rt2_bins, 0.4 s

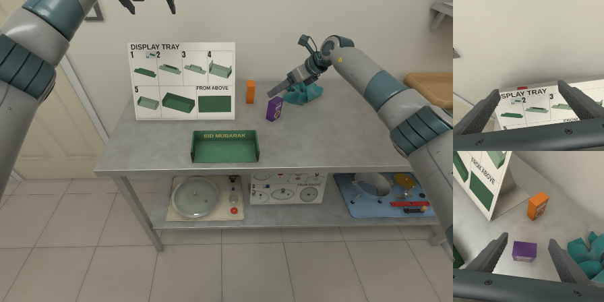R 910 -205 995, 47 44 -77, 68 -73 -1, 84. L 957 236 1258, 76 2 -65, 2 -100 0, 120. Base. Head 0 46. Camera 139 0 1451, 69 0 -72, 0 -100 0

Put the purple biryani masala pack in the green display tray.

0 126 129 89 128 127 132 88 128 128 128 128 128 128 16 128 128 128 128 128
